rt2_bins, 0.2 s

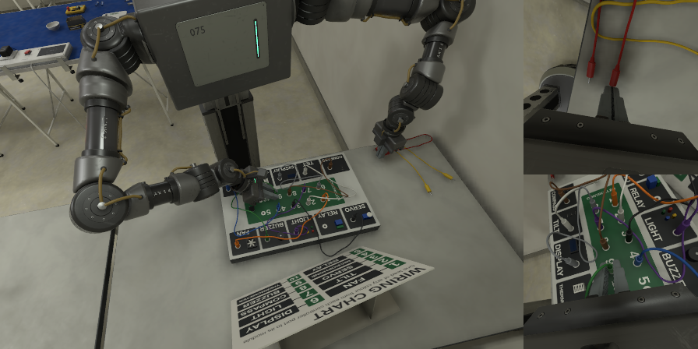R 349 23 65, 17 66 -73, 97 -25 0, 11. L 327 453 31, 1 -1 -100, 100 -3 1, 2. Base. Camera 774 -129 831, -55 15 -82, 36 93 -6

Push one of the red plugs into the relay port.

0 128 128 128 128 128 128 255 132 124 151 128 129 128 255 128 128 128
